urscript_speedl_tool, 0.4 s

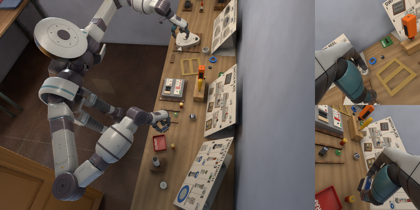R -102 1135 524, 18 95 -24, 80 0 60, 23, tips 21 29 153, 22 88 154, 9 56 79. L 34 1080 1217, 0 100 0, -98 0 18, 41, tips 21 -16 153, 21 -101 154, 9 -54 92. Base. Camera 1335, -11 85 51, 99 13 0

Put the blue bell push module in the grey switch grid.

speedl(in_tool([0.205, 0.177, -0.071, 0.20, 0.01, 0.63]), a=5) # right
rq_move(239) # right
set_thumb([0.000, 0.000, 0.000]) # right
set_index([0.000, 0.000, 0.000]) # right
set_middle([0.000, 0.000, 0.000]) # right
speedl(in_tool([0.000, 0.000, 0.000, 0.00, 0.00, 0.00]), a=5) # left
rq_move(166) # left
set_thumb([0.000, 0.000, 0.000]) # left
set_index([0.000, 0.000, 0.000]) # left
set_middle([0.000, 0.000, 0.000]) # left
set_base([0.000, 0.000, 0.000])
